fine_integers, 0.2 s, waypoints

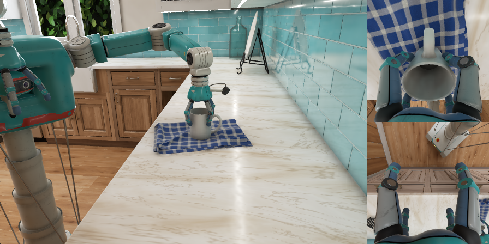R 419 1 233, 0 0 -100, 0 100 0, 126, tips 0 -73 123, 72 0 123, 0 72 123, -72 0 123. L 448 533 67, -1 0 -100, 100 -1 -1, 72, tips 0 45 123, 43 0 123, 0 -41 123, -42 0 123. Camera 1141 -23 401, -77 53 -36, 58 81 -3
41857,88,23264,7,-31392,2,12610,0,-7254,12322,7236,0,12329,0,7236,12329,-7236,0,12329,44821,53346,6735,-22233,-22111,44,7187,0,4469,12311,4251,0,12320,0,-4059,12304,-4246,0,12310

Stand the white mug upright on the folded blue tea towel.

41864,86,23265,6,-31402,0,12610,0,-7253,12323,7235,0,12329,0,7235,12329,-7235,0,12329,44825,53303,6710,-22233,-22102,48,7423,0,4669,12311,4451,0,12320,0,-4259,12304,-4446,0,12310
